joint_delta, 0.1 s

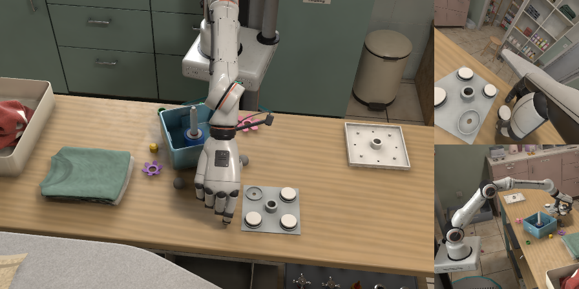R joints -19 43 64 -16 43 -4, 821 274 21, 0 0 -100, 97 25 0, 32, tips 21 31 177, 21 106 178, 9 62 105, -14 58 90, -31 56 83. Torso joints 397. Camera 1607 500 1087, -66 -22 -72, -32 95 1

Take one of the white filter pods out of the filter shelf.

R500498494498510497503t500497500i499500500m500500500r500500502l500500500
